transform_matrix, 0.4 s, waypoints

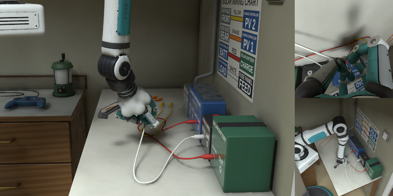R 440 -143 78, 50 28 -82, 72 39 57, 25, tips 0 28 100, 26 -8 108, 11 11 145, -13 12 147, -25 -8 109. Base. Camera -28 -1052 456, 45 85 -28, 89 -46 0
matrix: -0.477 0.721 0.502 0.440 0.879 0.389 0.276 -0.143 0.004 0.573 -0.820 0.078; gripper: 0.025; thumb: 0.000 0.028 0.100; index: 0.026 -0.008 0.108; middle: 0.011 0.011 0.145; ring: -0.013 0.012 0.147; little: -0.025 -0.008 0.109
base: 0.000 0.000 0.000

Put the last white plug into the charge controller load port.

matrix: 0.016 0.817 0.576 0.499 1.000 -0.011 -0.013 -0.146 -0.004 0.576 -0.817 0.093; gripper: 0.010; middle: 0.000 0.009 0.140; ring: -0.002 0.009 0.142
